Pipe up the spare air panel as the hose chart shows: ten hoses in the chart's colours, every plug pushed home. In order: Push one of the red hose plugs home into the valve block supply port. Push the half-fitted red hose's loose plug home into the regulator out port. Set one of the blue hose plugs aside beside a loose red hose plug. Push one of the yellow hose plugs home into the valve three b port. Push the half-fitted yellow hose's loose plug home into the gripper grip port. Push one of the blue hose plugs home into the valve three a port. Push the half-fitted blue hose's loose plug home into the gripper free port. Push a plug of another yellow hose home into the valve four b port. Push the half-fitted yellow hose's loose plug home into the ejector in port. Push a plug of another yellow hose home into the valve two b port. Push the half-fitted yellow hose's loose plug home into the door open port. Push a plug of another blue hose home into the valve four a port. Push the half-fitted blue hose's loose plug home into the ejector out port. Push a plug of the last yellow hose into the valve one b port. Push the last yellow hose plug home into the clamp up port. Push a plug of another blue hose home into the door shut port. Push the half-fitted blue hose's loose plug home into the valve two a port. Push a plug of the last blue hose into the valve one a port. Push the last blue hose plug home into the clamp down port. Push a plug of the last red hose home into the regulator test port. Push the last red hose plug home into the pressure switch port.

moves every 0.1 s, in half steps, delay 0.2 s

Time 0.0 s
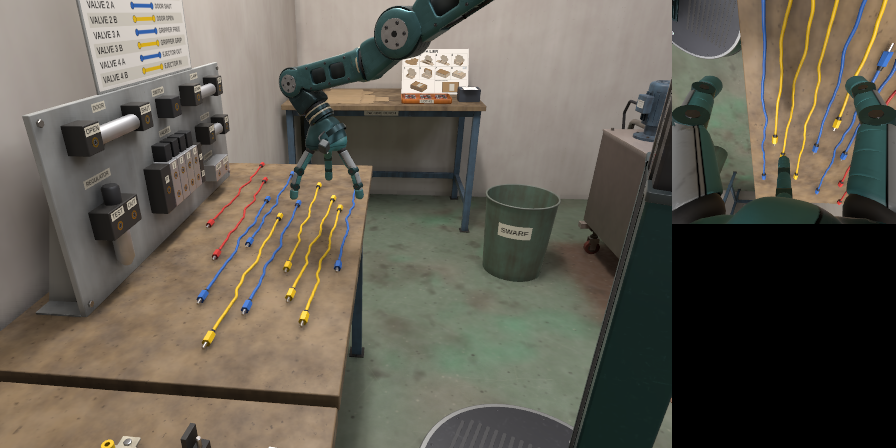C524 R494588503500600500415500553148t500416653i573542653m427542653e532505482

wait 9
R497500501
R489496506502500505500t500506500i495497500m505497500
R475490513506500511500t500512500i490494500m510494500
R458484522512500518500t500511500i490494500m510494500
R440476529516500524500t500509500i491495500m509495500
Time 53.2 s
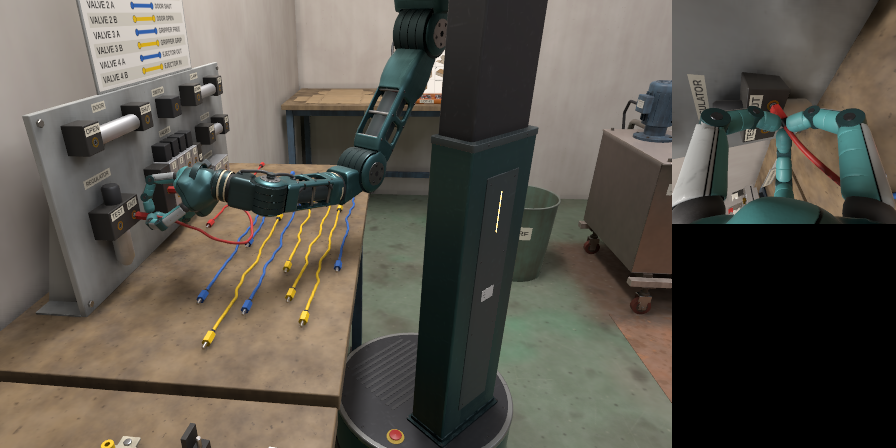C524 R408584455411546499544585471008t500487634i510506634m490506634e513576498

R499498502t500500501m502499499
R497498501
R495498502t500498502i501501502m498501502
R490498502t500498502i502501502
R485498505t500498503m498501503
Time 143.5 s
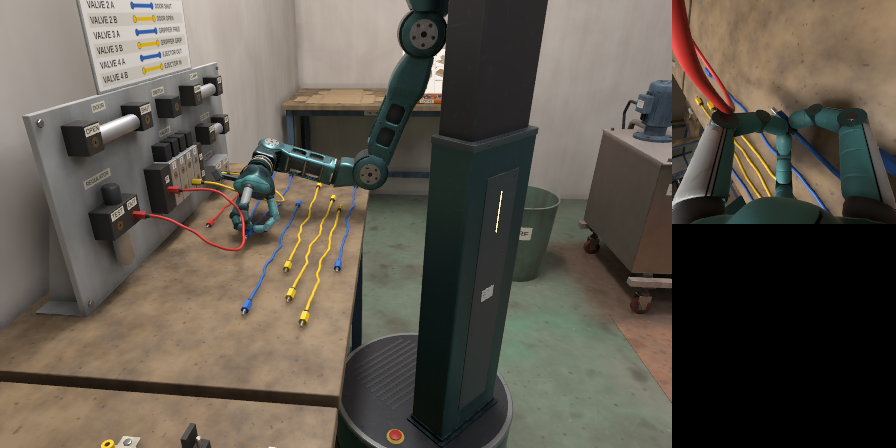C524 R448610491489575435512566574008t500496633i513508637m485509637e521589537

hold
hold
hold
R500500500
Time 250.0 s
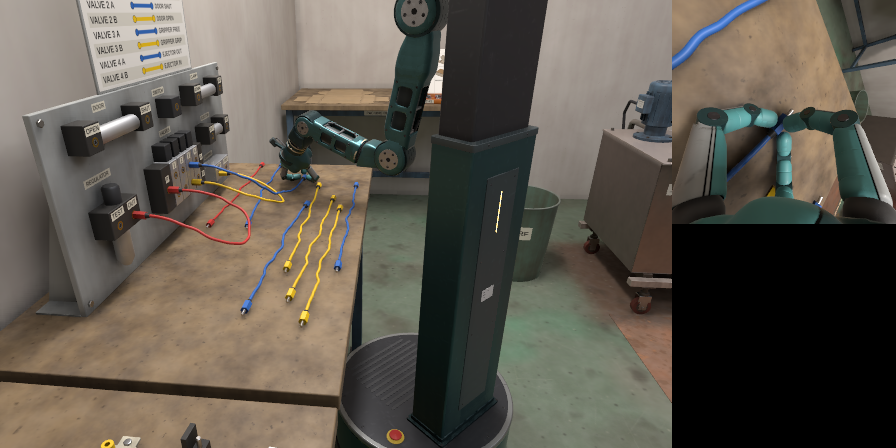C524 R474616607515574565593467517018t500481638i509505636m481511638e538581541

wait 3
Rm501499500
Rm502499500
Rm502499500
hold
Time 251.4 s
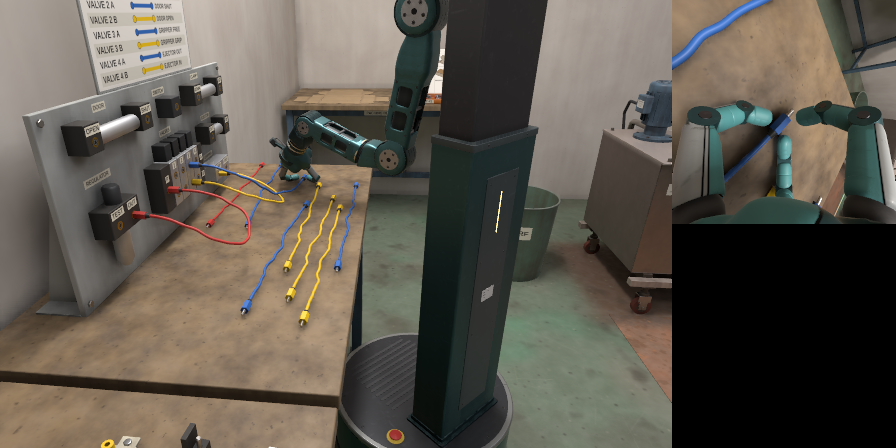C524 R474616607514574565592467518032t500476637i521512637m479512636e538581541

hold
R500508500
hold
hold
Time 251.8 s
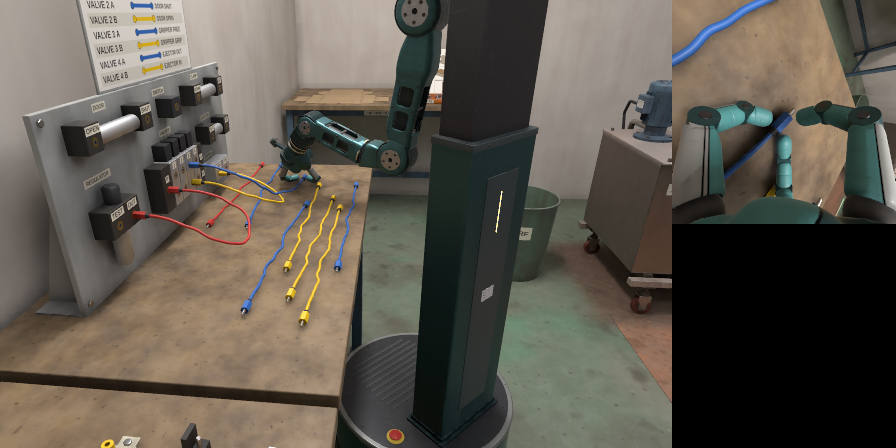C524 R473616606512575565592467521031t500477636i521512637m479512636e539581541

Ri497498501
hold
hold
Ri497498501
hold
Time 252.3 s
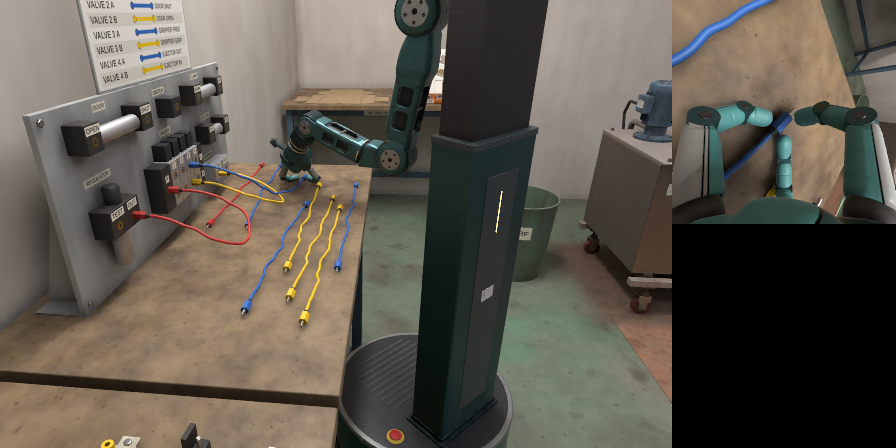C524 R473616606512575565592467521029t500477636i519511638m479512636e539581541

Ri497498501
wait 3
Rt500503503i497498501m503499501
hold
hold
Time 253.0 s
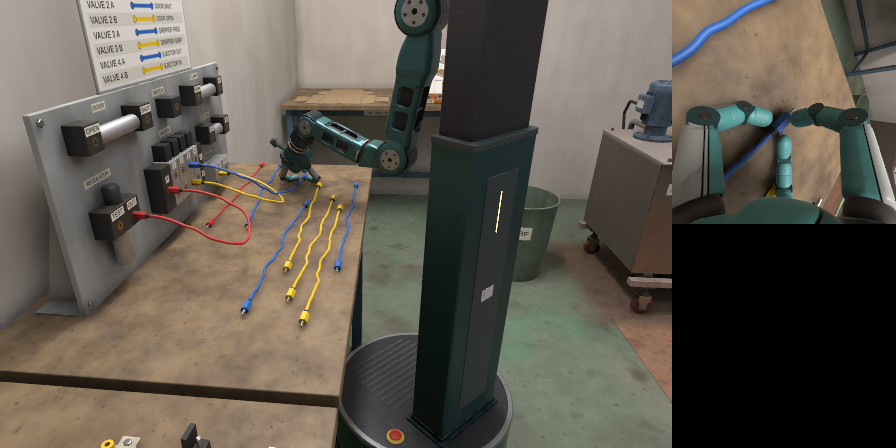C524 R473616606512575565592467521027t500476636i515509639m479512636e539581541

R502508501t500500501i497498501m501500501
hold
Ri497498501
Rm500501502
hold
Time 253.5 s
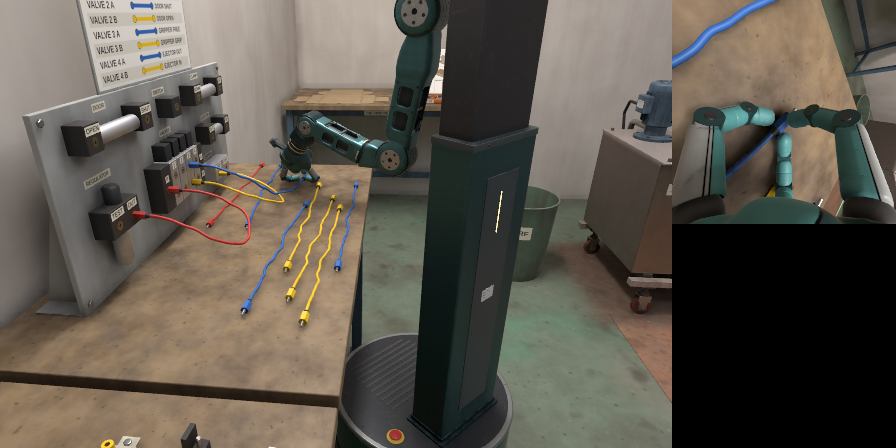C524 R473616606512575565592468521020t500479639i511506641m482511637e539581541

Ri497498501
Rt500501502m500500501
Rm501500501
hold
Rt500507496i494496495m505497498
Rt500510496m507496498
Rt500509496m507496498
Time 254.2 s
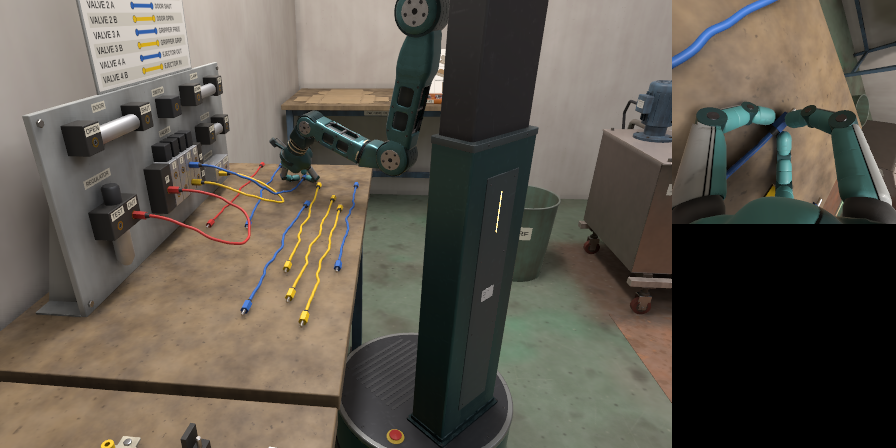C524 R473616606512575565592467521018t500480641i509505642m482510639e539581541

Rt500506498i495497496m502499498
Rt500503497i493496495m505497496
Rt500505495i491495493m508495493
Rt500507494i489493492m511494492
hold
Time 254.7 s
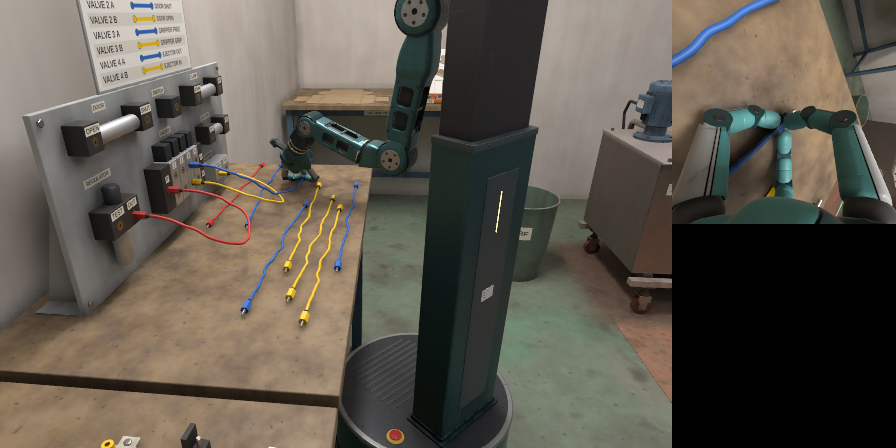C524 R473616606512575565592467521010t500486638i507504638m485509638e539581541

Rt500507493i491495495
Rt500508493i493496496
Ri494496498
R501498498
R501488498i495497500m510493492
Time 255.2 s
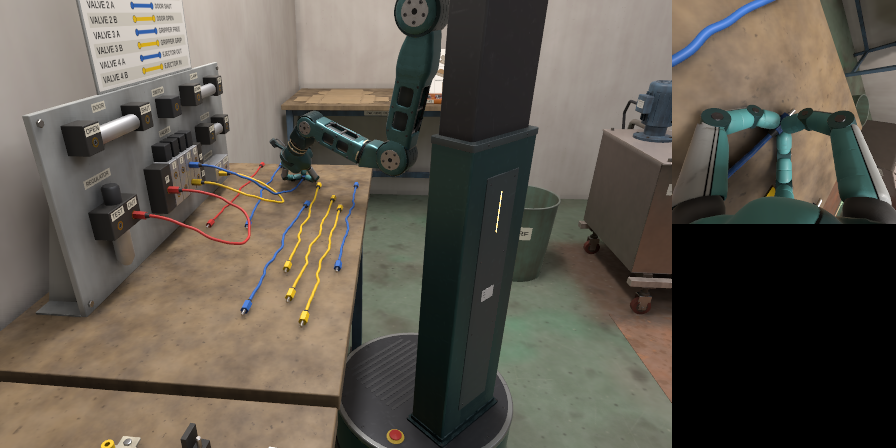C524 R473616606512575565592467521008t500486638i505503635m485509638e539581541

R500478500t500507494i496498500m509494492
R499470502t500506494i497498499m508494493
R502470501m508494493
R502476501t500507494m508494493
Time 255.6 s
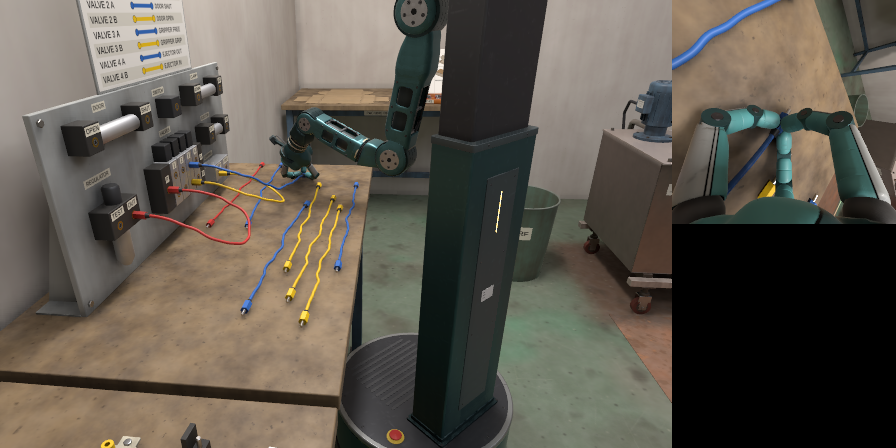C524 R473613606512575565592467521008t500486638i505503637m485509638e538581541

R500488500m508494494
Rm508493494
R500500500m508493494
Rm508493493
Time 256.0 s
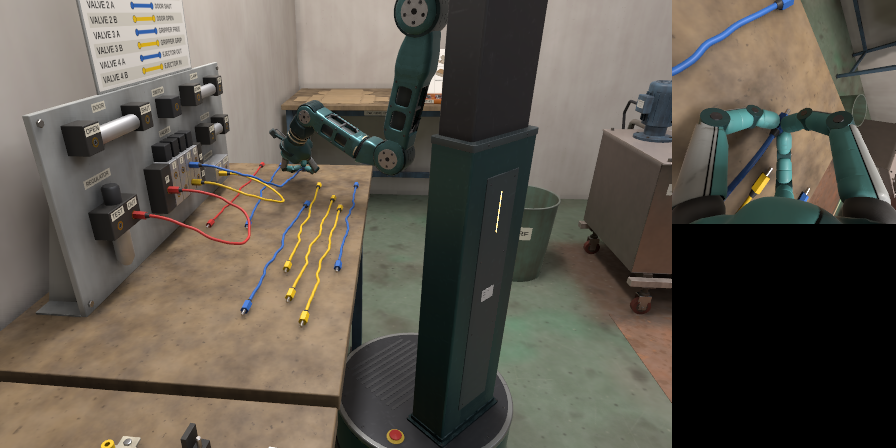C524 R474609606512575565592467521008t500485638i505503637m485509638e537581542

Rm508493493
Rm508493493
Rm507493494
Rm507493494
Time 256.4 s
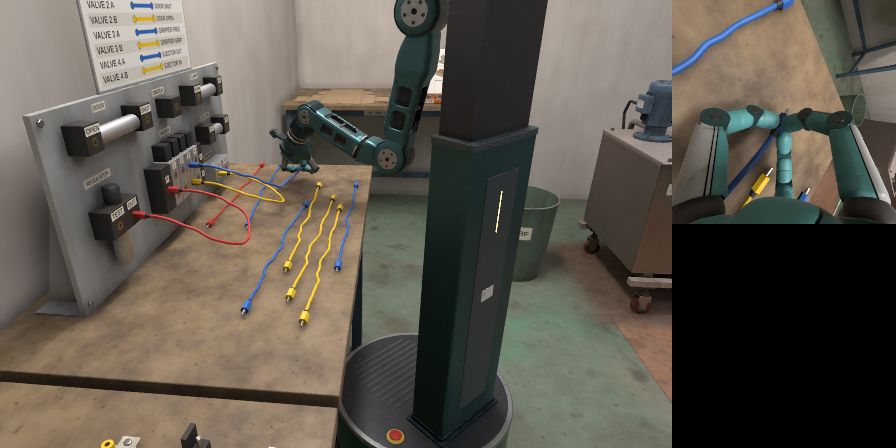C524 R474609606512575565592467521008t500485638i505503637m485509638e537581542

Rm507493494
R500498500t500508493m508492492
R498492499500498500500t500509493m509491492
R494486500502494501500m509491492
R487484501506486502500m509491492
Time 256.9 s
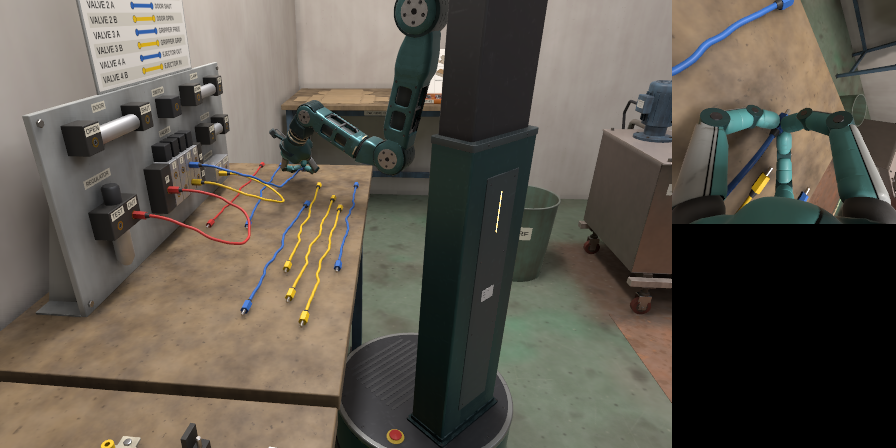C524 R474609606512575565592467521008t500485638i505503637m485508637e537581542

R481484499507480505500m509491492
R477486497510474506500m509491492
R474488496512470507500m509491492
R472488495511470509500m509491492
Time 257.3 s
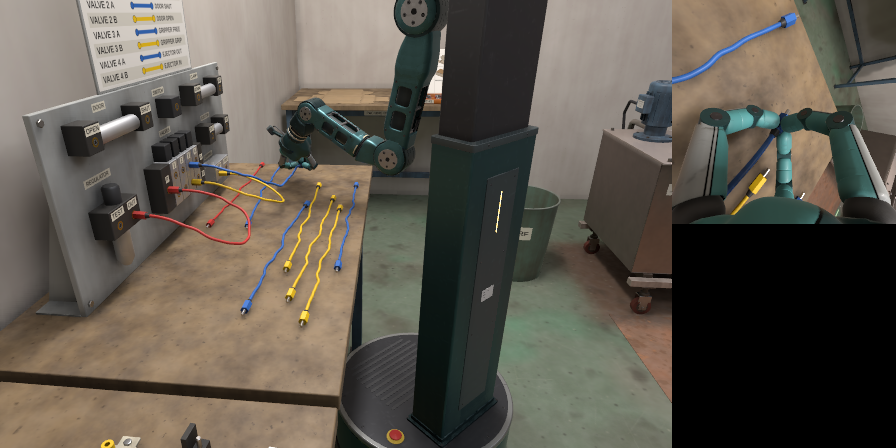C524 R471605606505573568590468528008t500485638i505503637m486508637e538581541

R470490494511470509500m509491492
R469492491510468508500m509491492
R468494489507468509500m509491492
R466498488503468508500m508491492
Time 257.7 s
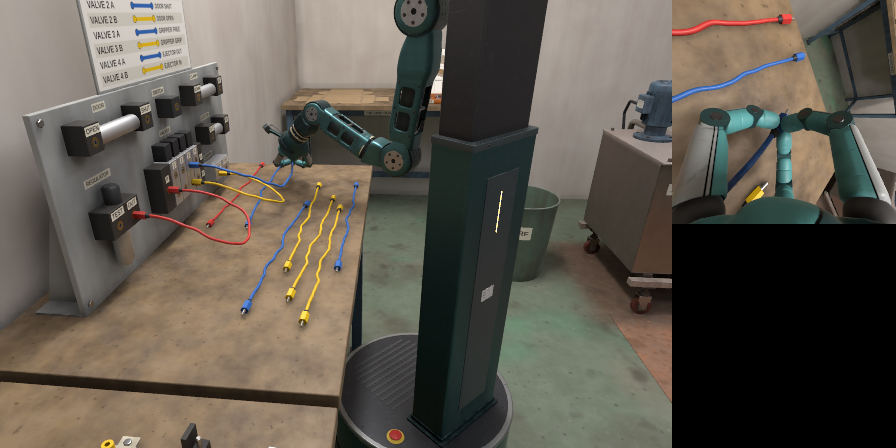C524 R464602605484566573584470545008t500485638i505503637m485508637e541581539

R464502487501468509500m508491493
R463502485498466510500m508491493
R466502484494468508500i497497498m509491492
R466498484492468510500m509491492
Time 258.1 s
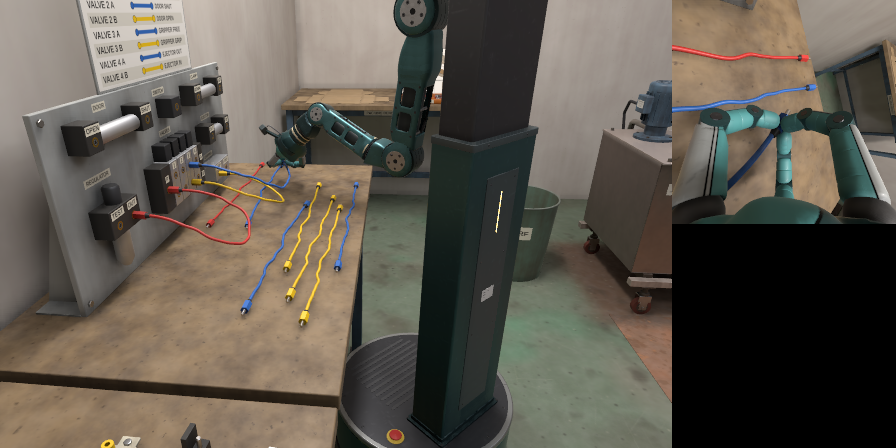C524 R456602602463562569572473564008t500485638i505503637m485508637e543582539

R466498484491468511500m508491492
R467496486493468512500m508491493
R468498484493468512500m508491493
R470498483492468510500m509491492
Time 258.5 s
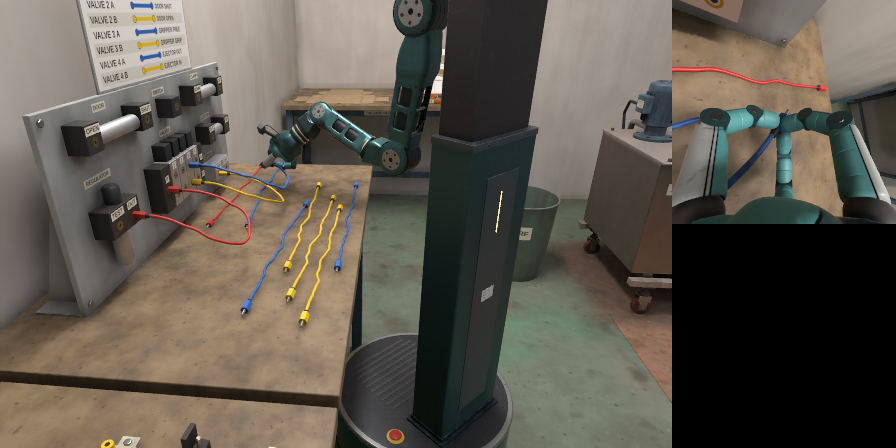C524 R448602598443562554556482581008t500485638i505503637m485508637e540581542

R472498484492468510500m509491492
R472498484494468510500m508491492
R475498483494468510500m508491493
R477498482492466510500m509491492
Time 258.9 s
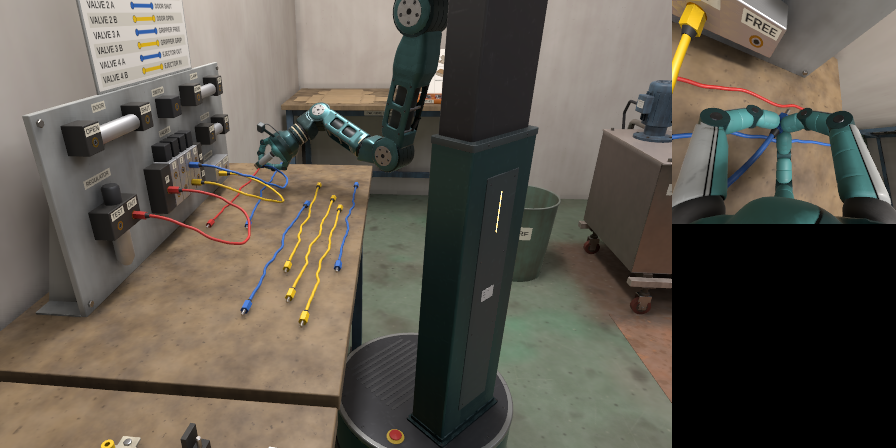C524 R440601594427559535536491593008t500485638i505503637m485509637e536580547

R479496483491468511500m509491492
R479494483491468511500m508491492
R481494483493470512500m508491493
R479494487493474512500m509491492
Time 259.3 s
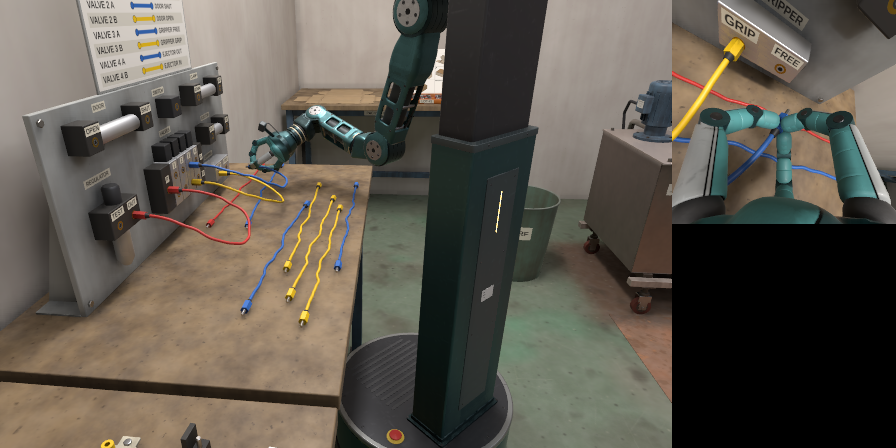C524 R435600589416553512513498599008t500485638i505503637m485509637e531578553

R476494490493478512500m509491492
R474496496494484510500m509491492
R473500497495488507500m508491493
R478504500m508491493
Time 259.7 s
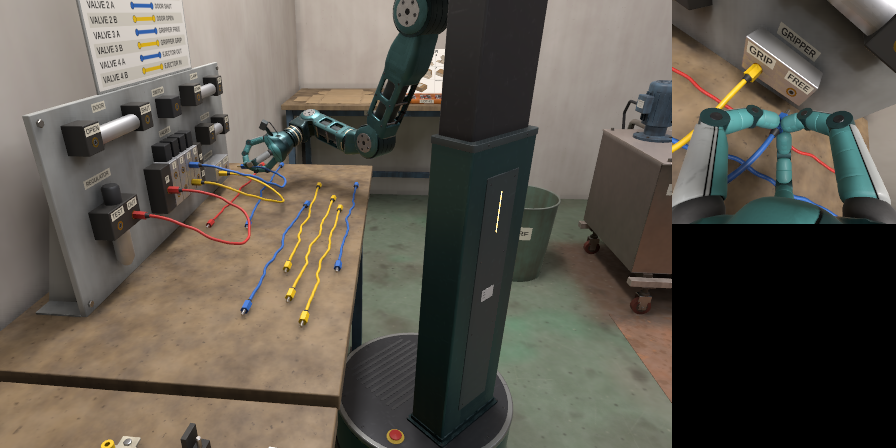C524 R430599586411545492493504600008t500485638i505503637m485509637e525575560

R485504500500498500500m509491493
Rm509491492
Rm509490492
Rm509491492
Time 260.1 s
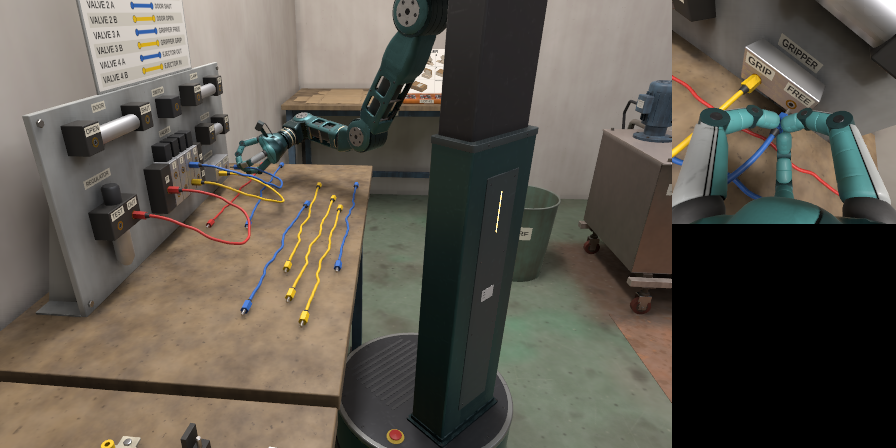C524 R425599585410542486487506599009t500485638i505503637m485509638e521572564

Rm509491492
Rm509491492
Rm509491492
Rm509491492
Rm509491492
R498498499m509491492
R496496500500498500500m509491492
R495494502m509491492
R496496500m509491492
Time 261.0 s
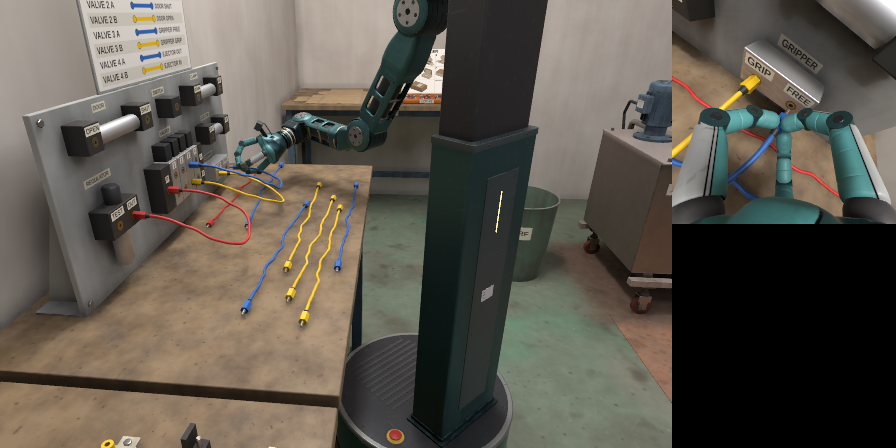C524 R425599585410542486487506599009t500485638i505503637m485509638e521572564

R496502500m509491492
R496504500m509491492
R496504500m509491492
R496504500m509491492
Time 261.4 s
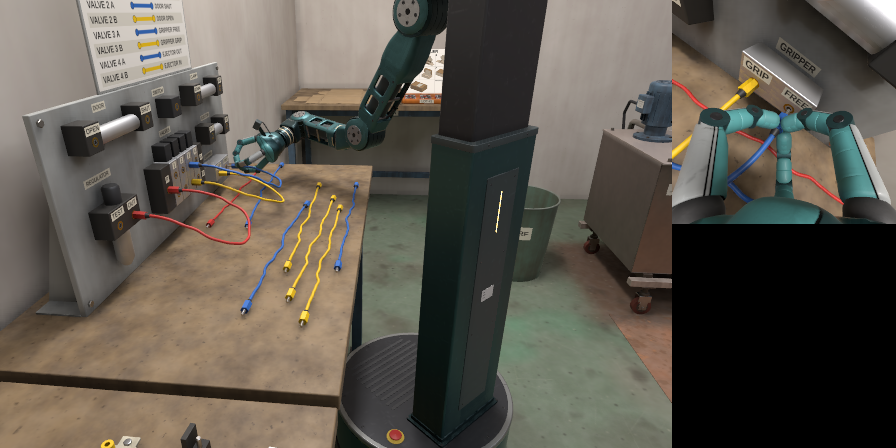C524 R424598585411542485486506599009t500485638i505503637m485509638e520571565

R495504502m509491492
Rm509491492
R496502500m509491492
Rm509491492
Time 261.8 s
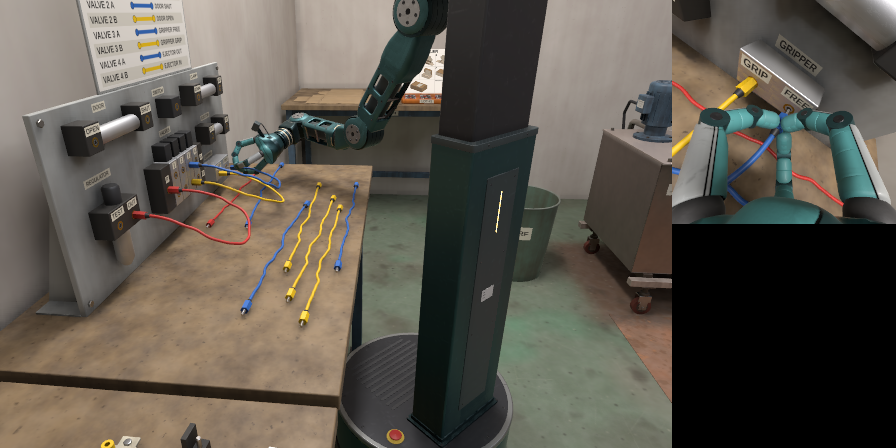C524 R423599586411542485486506599009t500485638i505503637m485509638e519570565

R495500502m510490492
R493500501t500510492i496497499m511489491
Rt500511491i495497498m512489489
R493498501m512488489
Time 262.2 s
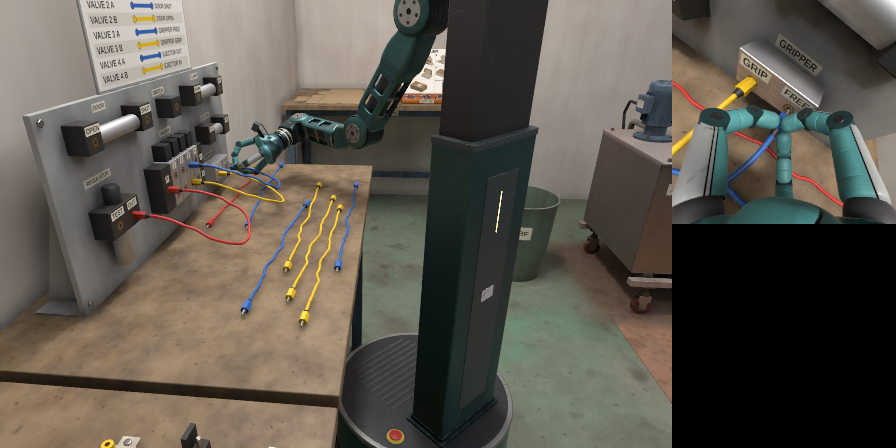C524 R423600586411542485486506599009t500485637i505503637m485509638e518570565

Rm512488489
Rm512488489
Rm512488489
Rm512488489
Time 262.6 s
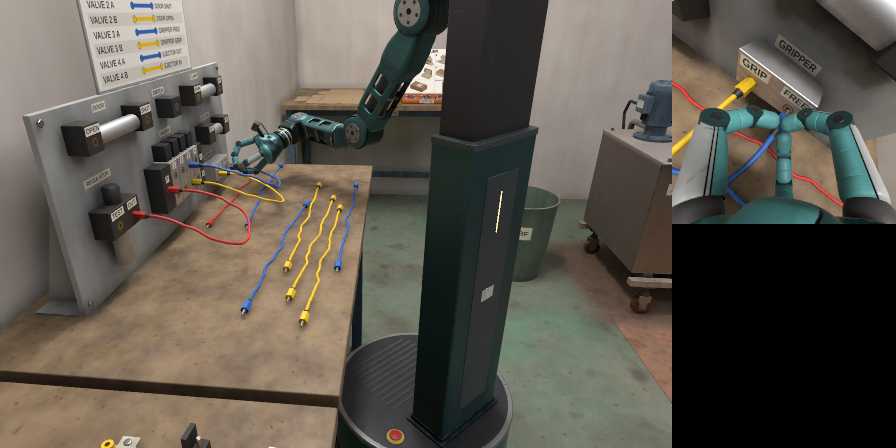C524 R423599586411542485486506599009t500485637i505503637m485509637e518570565

R494500500m512488489
R498500499m512488489
R505500498m512488489
R514502497i496497498m511488489
R520500498t500509493i497498498m509491492
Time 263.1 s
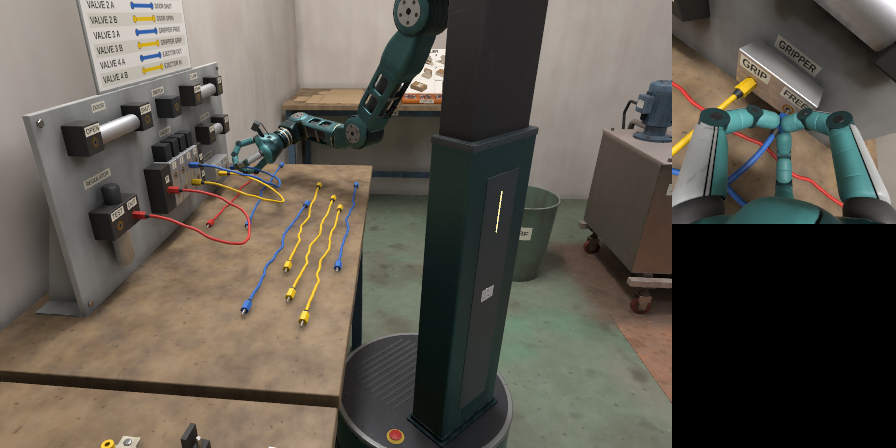C524 R423599586411542485487505599009t500485637i505503637m485509638e519570565

R520500498i497498498m509491492
R513500499i497498498m509491492
R502500501m509491492
R494500500m509491492
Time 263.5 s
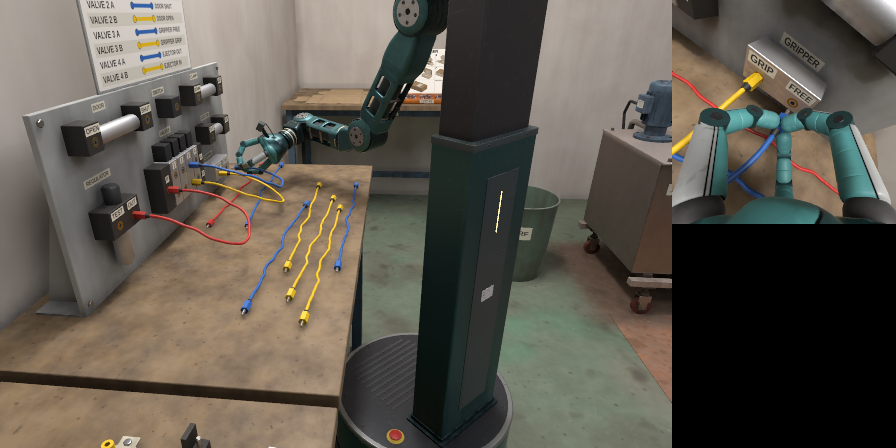C524 R427599585411542485486505599009t500485638i505503637m485509638e521572564

R492500499m509491492
R496500500m509491492
Rm509491492
Rm509491492
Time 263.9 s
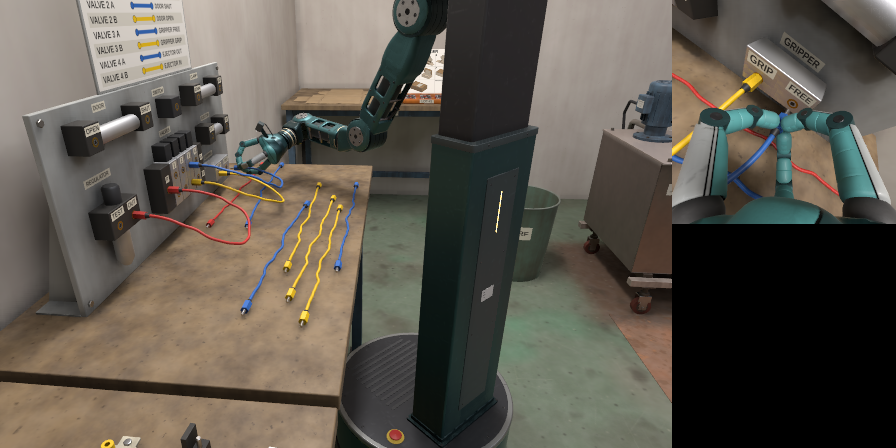C524 R426600585411542485486505599009t500485638i505503637m485509638e521572564

Rm509491492
Rm509491492
Rm509491492
R498498499m509491492
R496494500499500502500m509491492
R494490500501498503500m509491492
R492492499m509491492
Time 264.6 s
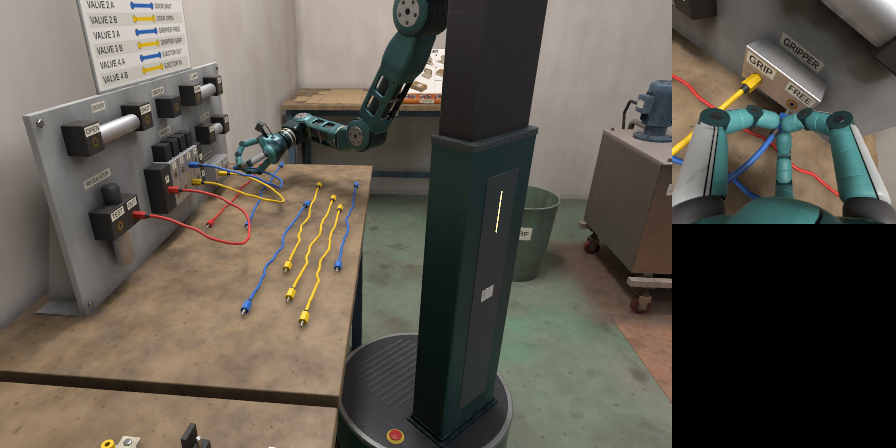C524 R425599585410542485486506599009t500485638i505503637m485509638e521572564

R493496501m509491492
R495502502m509491492
R496504500m509491492
R496504500m509491492
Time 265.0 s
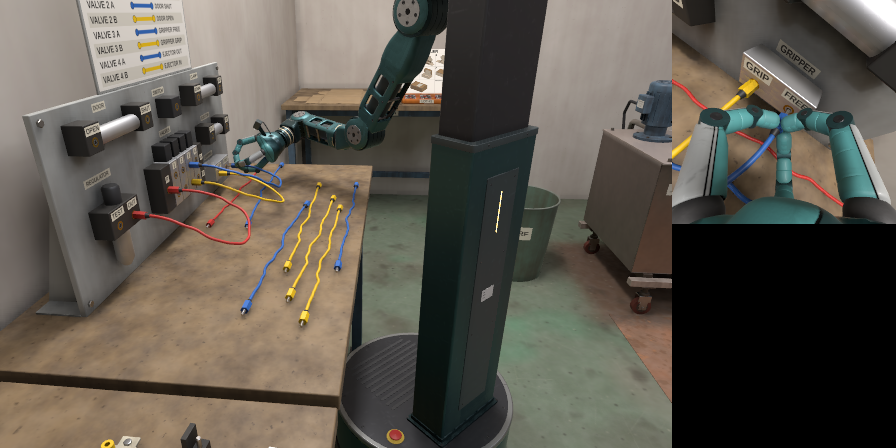C524 R424598585410541485486505599009t500485638i505503637m485509638e520571565

R496504500m509491492
R496504500m509491492
R496502500m509491492
R496500500m509491492
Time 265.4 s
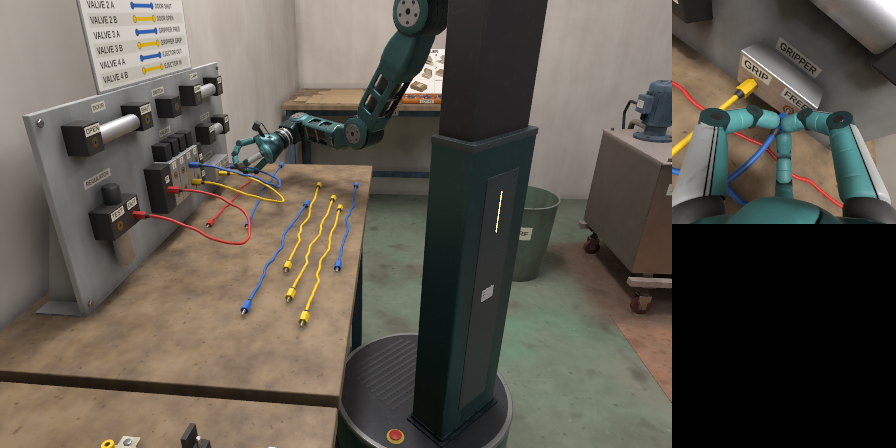C524 R423599585410541485486505599009t500485638i505503637m485509638e519570565

R497500501m509491492
R497500501m509491492
R497500501m509491492
R496500500i496497499m510490492
Rt500510492i496497498m511489490
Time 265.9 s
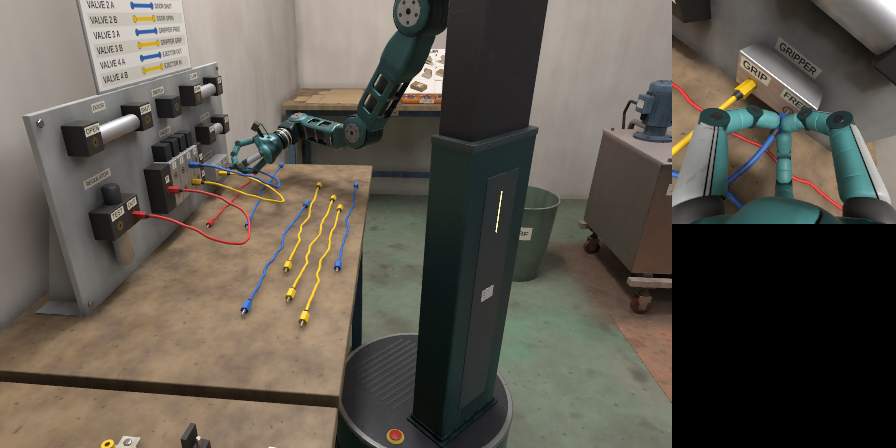C524 R422599585410541485485505599009t500485637i505503637m485509638e518570566

Rt500511491i495497498m511489489
Rm512488489
R497500501m512488489
Rm512488489
Rm512488489
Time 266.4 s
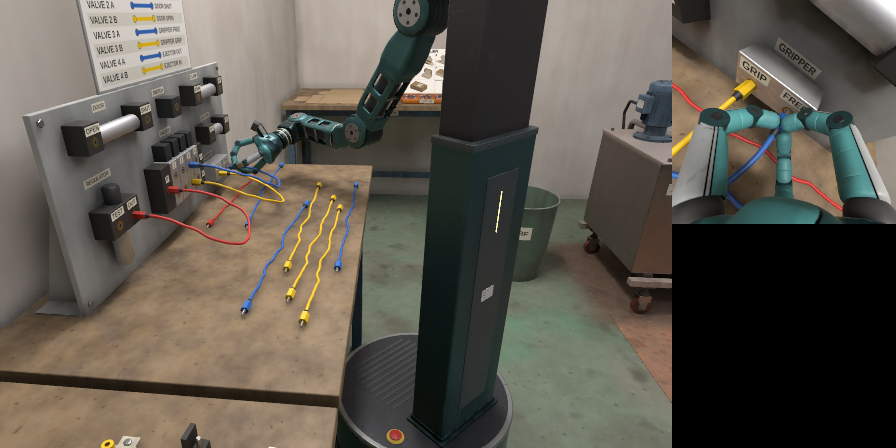C524 R422599585410541485485505599009t500485637i505503637m485509638e518570566

R496500500m512488489
R493500501m512488489
R490500502m512488489
R487500501m512488489
R484500502m512488489
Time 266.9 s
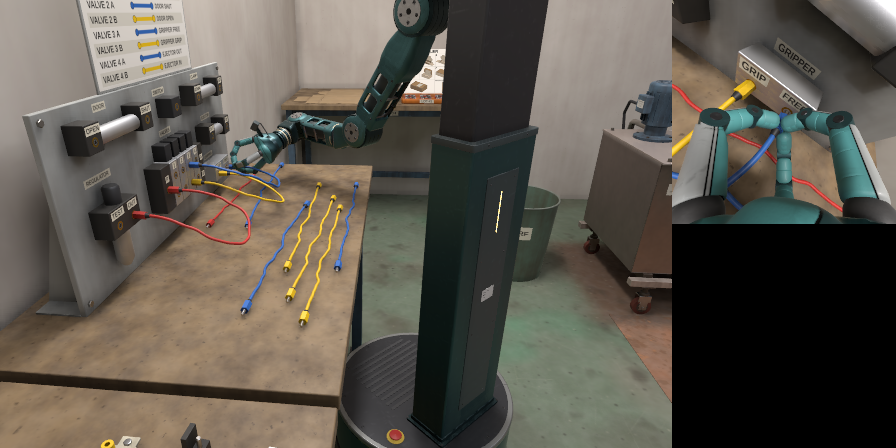C524 R422599586410541485485505599009t500485637i505503637m485509638e518570566

R487502501m512488489
Rm512488489
Rm512488489
Rm512488489
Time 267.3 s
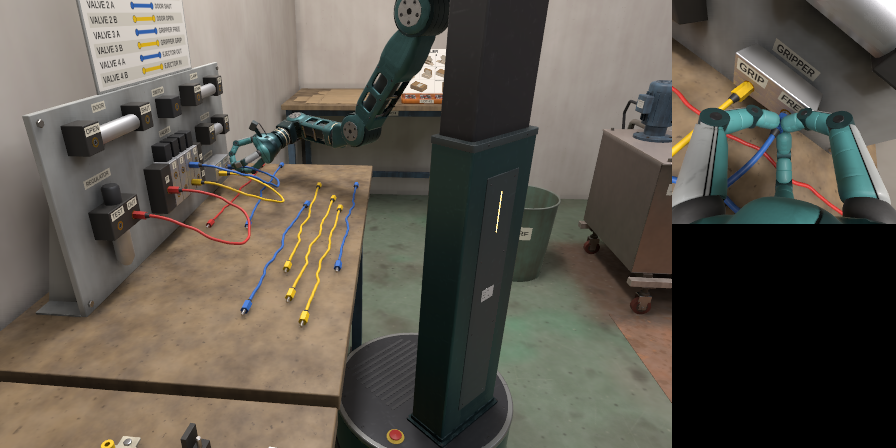C524 R421599586410541485485505599009t500485637i505503637m485509637e517569566

Rm512488489
Rm512488489
Rm512488489
R493500501t500508494i497498499m508492493
Rt500502499i499499500m502498499
R496502500499502502500t500499500i501500500m499500500
R500502500t500498500i502501500m499501500
R507504499500502500500t500497500i503502500m498501500
